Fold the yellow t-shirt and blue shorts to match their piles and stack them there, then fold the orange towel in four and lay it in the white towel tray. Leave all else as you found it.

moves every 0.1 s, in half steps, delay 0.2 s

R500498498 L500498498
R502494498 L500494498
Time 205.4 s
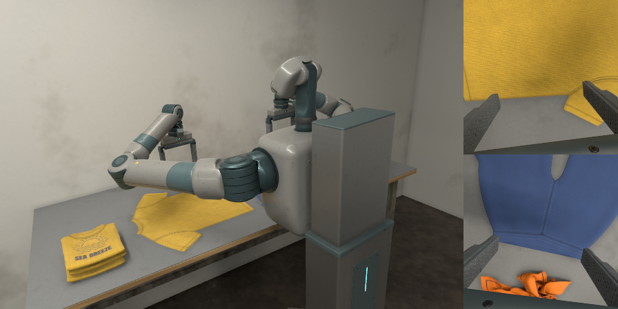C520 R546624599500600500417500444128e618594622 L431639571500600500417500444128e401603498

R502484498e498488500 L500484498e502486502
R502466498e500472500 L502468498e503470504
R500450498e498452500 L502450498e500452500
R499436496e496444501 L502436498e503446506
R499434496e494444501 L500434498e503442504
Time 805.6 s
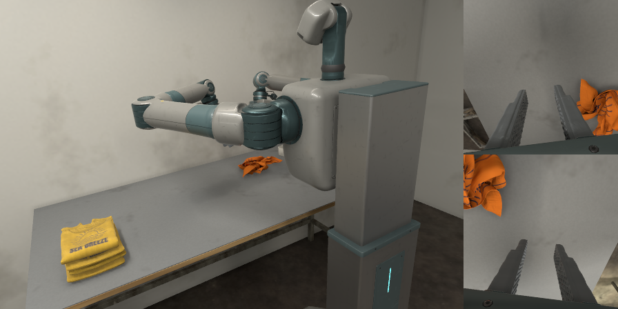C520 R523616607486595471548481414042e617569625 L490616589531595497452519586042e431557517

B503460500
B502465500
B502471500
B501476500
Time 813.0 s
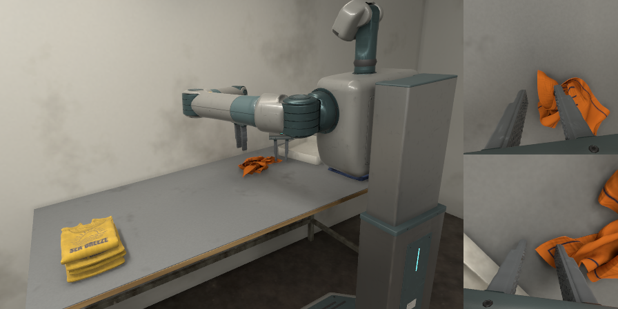C520 R552668659497600500400497509043e635588636 L499632618500600500451500587042e461557542

R500508498
hold
hold
hold
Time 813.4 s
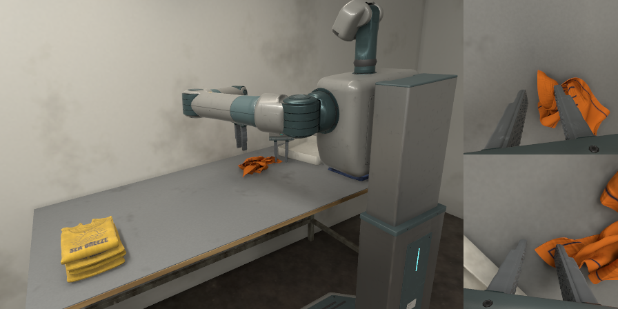C520 R552669660497600500400497509043e635589636 L499632618500600500451500587042e461557542

hold
R498500498500500500496
R496500499500500500490
R494500499
R494500499500500500495
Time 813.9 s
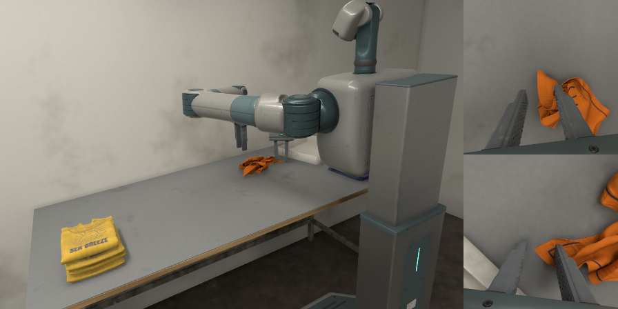C520 R551669660497600500400497509033e635589635 L499632618500600500451500587042e461557542

R492500499
R492500499500500500493
R492500499
R492500499500500500496
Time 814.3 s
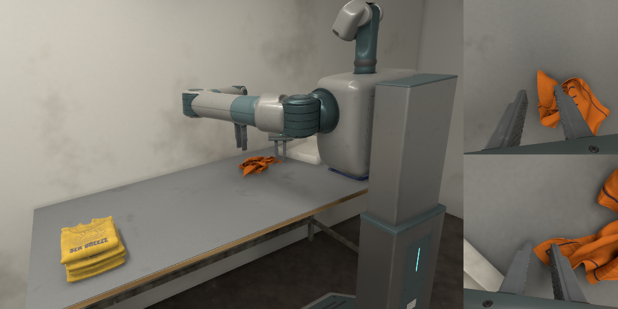C520 R550669660497600500400497509021e633589635 L499632618500600500451500587042e461557542

R492500499
R492500499500500500494
R492500499
R492500499500500500497
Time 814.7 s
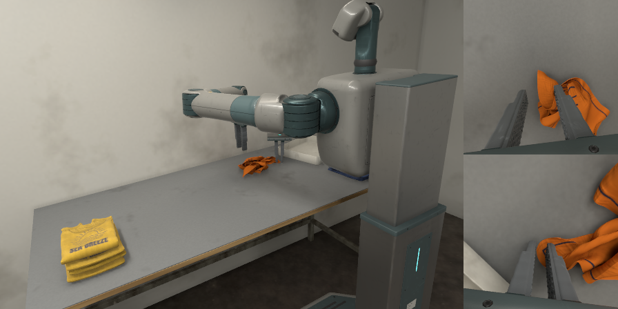C520 R549669660497600500400497509010e632589635 L499632618500600500451500587042e461557542

R490500499
R492500499500500502495
R492500499
hold
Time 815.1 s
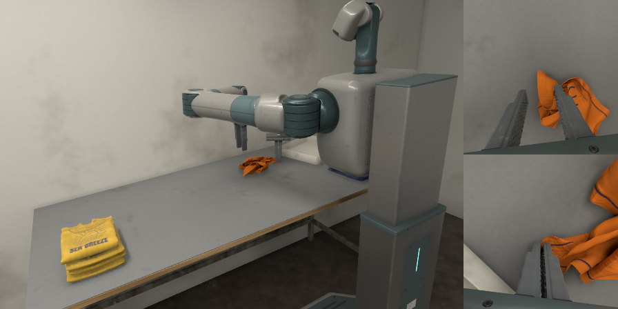C520 R548669660497600500400497509002e630589635 L499632618500600500451500587042e461557542

hold
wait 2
R498494498
R498486498
R497474496
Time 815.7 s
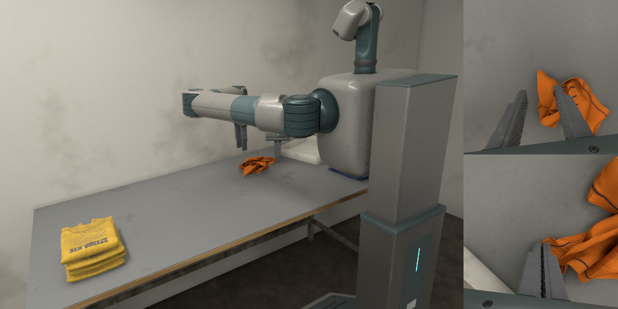C520 R547669660497600500400497509002e630589635 L499632618500600500451500587042e461557542

R499464496e495480505
R499456496e493472507
R499454496e493476505
R499454496e493478505
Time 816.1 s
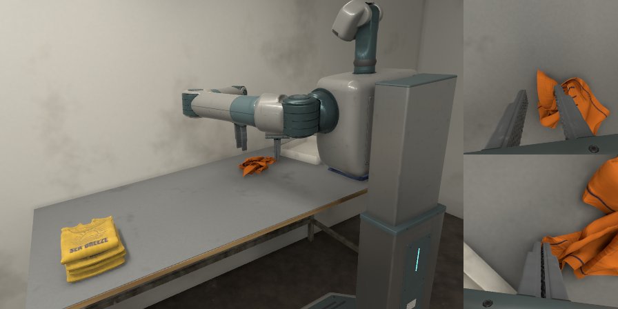C520 R546664660496600500400496509002e630586636 L499632618500600500451500587042e461557542

R497456496
R500468498
hold
hold
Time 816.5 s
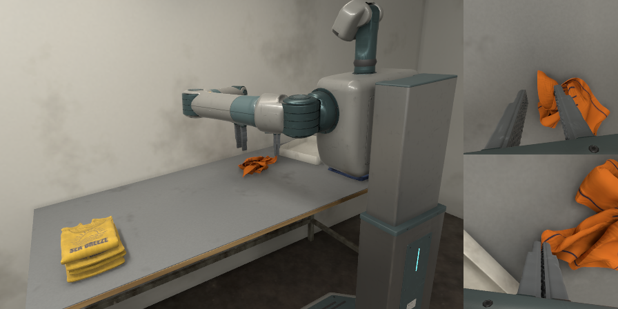C520 R546658660496600500400496509002e631583636 L499632618500600500451500587042e461557542

hold
hold
R497488496502498500500 L497496496502500498500
R495478495502494498500 L493494493503500494504
R493468493502490498500 L488492489505500489500
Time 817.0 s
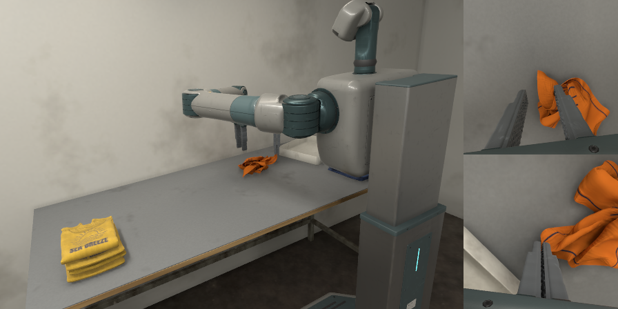C520 R546657660496600500400496509002e631582637 L499632618500600500451500587042e461557542

R493464491500488498500 L486490488506500487497
R493460491500486498500 L484490488508500487500
R493456491500486498500 L484490486510500486500
R493452491500484498500 L484490484510500484500
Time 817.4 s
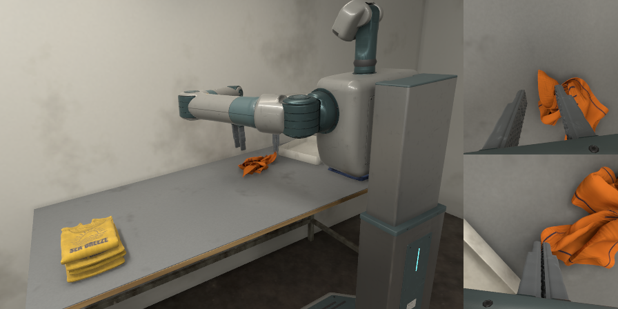C520 R545651659497600500400497503002e629579637 L497631617507600504451500587043e457558537

R492450489500484498500 L484488484510500483500
R490448489500482498500 L481488482509500481500
R490446489500480498500 L479486483511500480500
R490446487500480498500 L477484481511498478505
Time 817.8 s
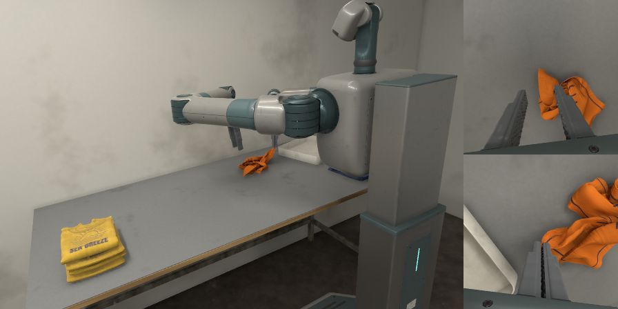C520 R543643657498600500400498493002e627575637 L494629615516598509451500587043e451561529

R490444487500478498500 L479484481513500478500
R490440487500478498500e482464498 L479486481513500478500
R490440487500476500500e484460500 L481486480513500476500
R492440487500474502500e488468500 L481486480513500476500e479524448
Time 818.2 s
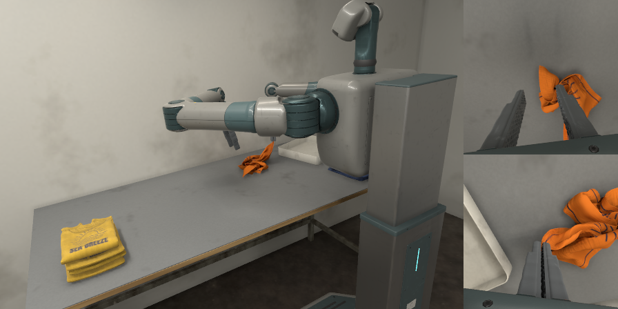C520 R541634656499600500402499481002e625570637 L490627612528595516451499587048e446564519

R490440487499472506500e496472501 L481486482515500474500e480524446
R490438487499470508500 L481484482515500474503
R490438485499468510500 L483486482515500474500
R490438483499466510500 L484486484517500473500
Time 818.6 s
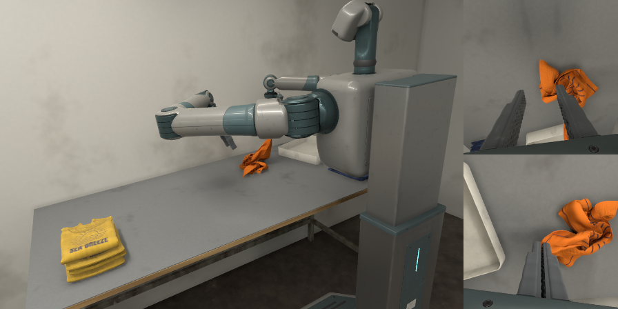C520 R539624654497600499406497466002e625564638 L486625609541588524451500587049e442568509

R489438481499466510500 L484486484517500473500
R489438481499464510500 L484484484517500473500
R491438479498464512500 L486482484514500472500
R493436479498464512500 L486484484514500472500
